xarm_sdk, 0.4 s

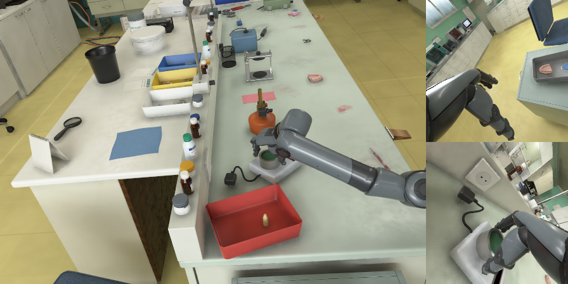R 404 -755 65, -28 -13 -95, 16 -98 9, 84, tips 17 -3 124, 28 96 127, 6 99 125, -13 40 67. L 606 -13 260, 0 0 -100, -100 0 0, 96, tips 17 13 122, 29 -106 123, 6 -107 125, -18 -107 121. Camera 1103 -117 792, -50 -66 -56, -73 67 -14
right.set_servo_cartesian([403.8, -755.5, 65.1, 174.8, 17.0, 7.6])
right.set_gripper_position(745)
right.move_thumb(16.8, -3.4, 123.9)
right.move_index(28.0, 95.7, 126.5)
right.move_middle(5.6, 99.0, 124.6)
right.move_ring(-13.1, 39.9, 66.8)
left.set_servo_cartesian([606.5, -13.5, 259.7, 180.0, 0.0, -90.0])
left.set_gripper_position(850)
left.move_thumb(16.8, 12.6, 122.0)
left.move_index(29.1, -106.0, 123.5)
left.move_middle(5.6, -106.9, 124.6)
left.move_ring(-18.0, -107.0, 121.0)

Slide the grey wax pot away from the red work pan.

right.set_servo_cartesian([403.3, -755.1, 56.6, 174.8, 16.9, 7.6])
right.set_gripper_position(696)
right.move_thumb(16.8, 1.3, 124.0)
right.move_index(28.9, 102.3, 124.8)
right.move_middle(5.6, 91.3, 124.6)
right.move_ring(-13.2, 39.9, 66.8)
left.set_servo_cartesian([606.4, -13.5, 259.6, 180.0, 0.0, -90.0])
